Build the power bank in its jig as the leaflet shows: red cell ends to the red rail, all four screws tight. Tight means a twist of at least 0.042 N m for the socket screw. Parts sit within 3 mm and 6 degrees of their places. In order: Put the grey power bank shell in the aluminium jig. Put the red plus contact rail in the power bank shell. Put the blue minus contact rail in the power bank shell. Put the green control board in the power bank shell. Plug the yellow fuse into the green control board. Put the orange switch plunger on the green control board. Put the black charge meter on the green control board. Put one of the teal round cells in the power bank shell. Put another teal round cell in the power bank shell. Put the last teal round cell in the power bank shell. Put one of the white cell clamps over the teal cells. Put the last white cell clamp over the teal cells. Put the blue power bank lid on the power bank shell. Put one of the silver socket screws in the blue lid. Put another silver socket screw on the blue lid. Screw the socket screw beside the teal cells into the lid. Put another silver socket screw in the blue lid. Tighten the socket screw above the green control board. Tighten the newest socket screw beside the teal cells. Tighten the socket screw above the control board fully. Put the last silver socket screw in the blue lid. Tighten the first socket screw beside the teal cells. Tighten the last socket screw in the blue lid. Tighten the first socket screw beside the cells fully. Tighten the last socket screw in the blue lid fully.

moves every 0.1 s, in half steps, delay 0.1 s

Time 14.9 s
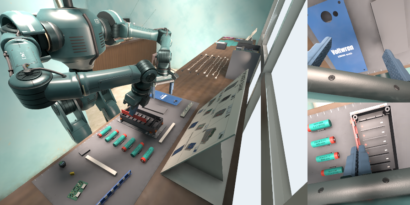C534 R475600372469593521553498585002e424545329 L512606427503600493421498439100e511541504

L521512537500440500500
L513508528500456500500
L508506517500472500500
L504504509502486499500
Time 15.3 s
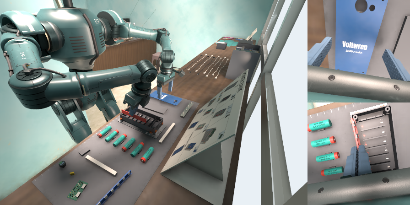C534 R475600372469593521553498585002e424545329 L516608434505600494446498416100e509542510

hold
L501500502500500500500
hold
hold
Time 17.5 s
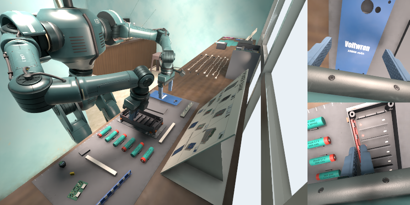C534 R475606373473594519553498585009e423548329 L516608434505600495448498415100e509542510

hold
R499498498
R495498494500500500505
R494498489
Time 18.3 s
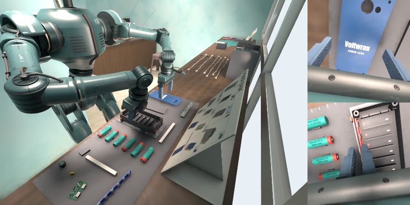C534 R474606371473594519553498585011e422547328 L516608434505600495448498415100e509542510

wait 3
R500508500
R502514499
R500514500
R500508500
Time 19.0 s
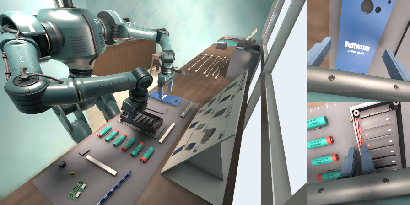C534 R474608371473594519553498585011e422548328 L516608434505600495448498415100e509542510

hold
R500506500
hold
hold
R501490502
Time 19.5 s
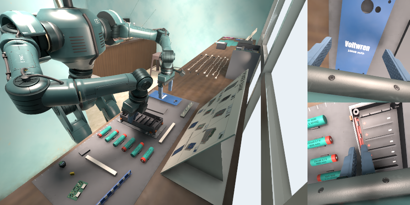C534 R474608371473594519553498585011e422548328 L516608434505600495448498415100e509542510

R500476500
R500472493497506500500
R499480478496516498529
R499490453495534496500
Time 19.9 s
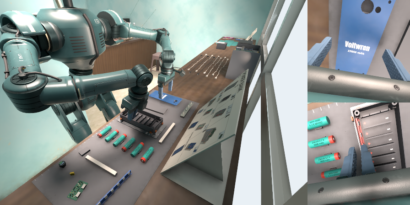C534 R474604369475595519558499582014e420546327 L516608434505600495448498415100e509542510

R498498424494552495500
R496502395494574492500
R495504378496588491500
R494506366498596494500
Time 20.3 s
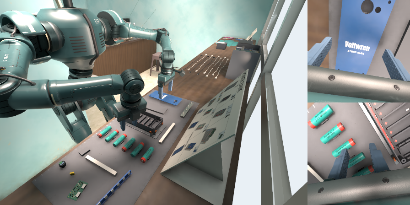C534 R473604349491597524590498544040e406545319 L516608434505600495448498415100e509542510

R494510366502596496500
R494514369506596495500
R492518370512594496500
R495518381513584498500
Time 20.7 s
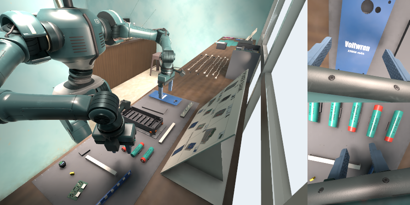C534 R470606322512595528597495476040e392545315 L516608434505600495448498415100e509542510

R498518398513570498500
R501516429512550499500
R499510456507532500500
R501504482
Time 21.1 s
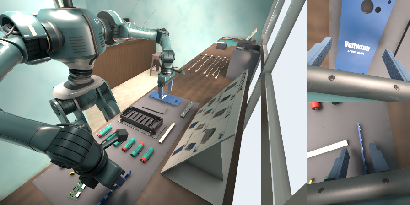C534 R470610306524593529580499440040e389547314 L516608434505600495448498415100e509542510

R500502493500504500500
hold
hold
R500508503500500500482
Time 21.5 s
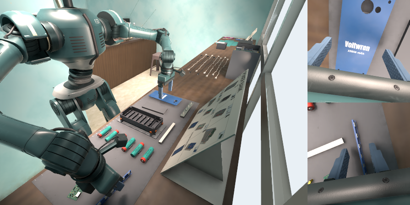C534 R470610305524593529579499438040e389547314 L516608434505600495448498415100e509542510

R498516504
R500518503
R500516500
R500512500
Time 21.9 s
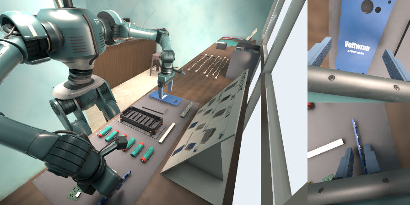C534 R470613306524593529579499438022e389548315 L516608434505600495448498415100e509542510

R500508500
R500504500
hold
R500500500500500500478
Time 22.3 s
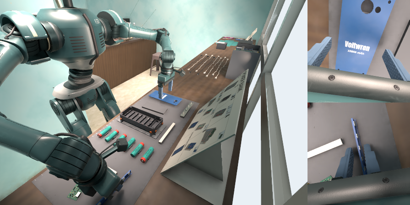C534 R470614306524593529579499438022e390549315 L516608434505600495448498415100e509542510

R500500500
hold
hold
hold
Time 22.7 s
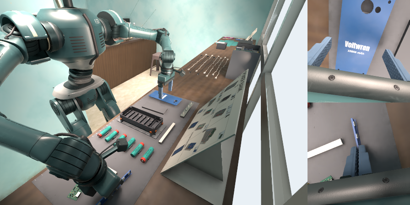C534 R470614306524593529579499438003e389549315 L516608434505600495448498415100e509542510

hold
R500484500
R501466502
R502442509498504501500
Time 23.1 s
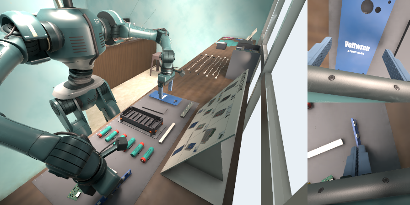C534 R470611306524593529579499438002e389547315 L516608434505600495448498415100e509542510

R505434524497512502500e486468491
R510448556496528505500 Le502494499
R514474588498542507500
R520490613496554508500
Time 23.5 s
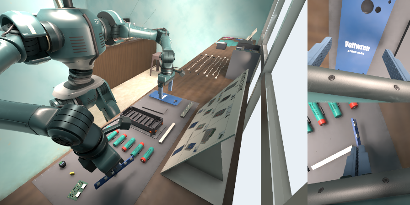C534 R471601317526594522566499425002e386543313 L516608434505600495448498415100e509541510

R525496622496562508500
R527498628496566505500
R524500625497566502500
R524500627497568500500
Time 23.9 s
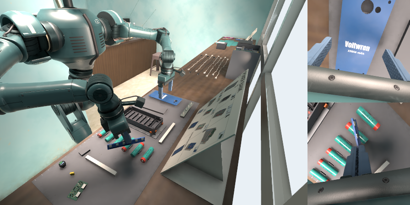C534 R477600343529596506526498404002e394544315 L516608434505600495448498415100e509541510

R525500632499568498500
R526502633499568496500
R528502629500566493500
R525502619498562491500
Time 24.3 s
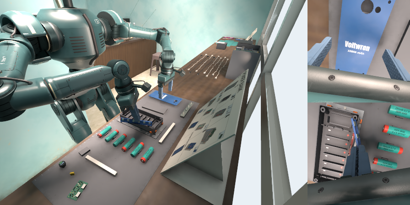C534 R482600371530595490479497402002e413549323 L516608434505600495448498415100e509541510

R519500608500558490500e593522573
R515498579501542492500e566512558
R511498547501526494500
R506500521500514497500
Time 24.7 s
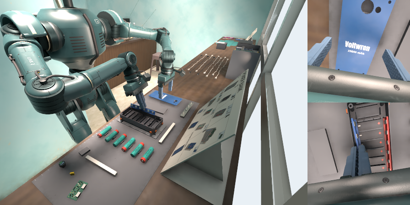C534 R486600389531593480449498414002e428553335 L516608434505600495448498415100e509541510

hold
hold
hold
R499508498504500505500
